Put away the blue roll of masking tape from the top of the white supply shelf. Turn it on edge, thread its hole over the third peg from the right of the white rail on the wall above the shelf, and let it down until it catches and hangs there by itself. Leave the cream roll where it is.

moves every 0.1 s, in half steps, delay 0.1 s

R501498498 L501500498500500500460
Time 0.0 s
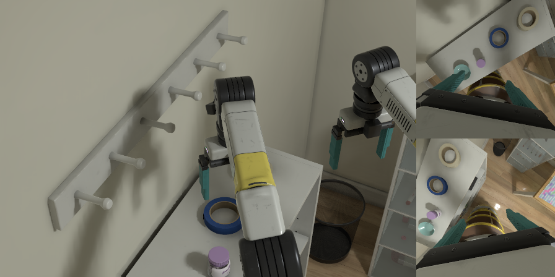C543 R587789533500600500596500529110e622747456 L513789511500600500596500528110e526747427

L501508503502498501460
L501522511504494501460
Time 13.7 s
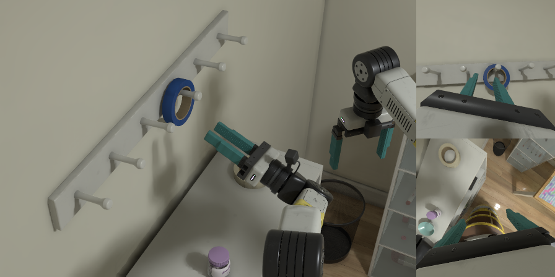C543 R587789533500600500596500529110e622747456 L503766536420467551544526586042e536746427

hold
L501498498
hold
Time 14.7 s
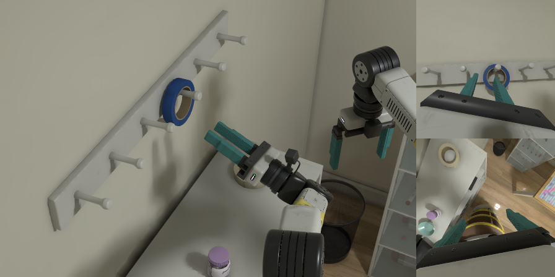C543 R587789533500600500596500529110e622747456 L503766536420467551544526586042e536746427

done
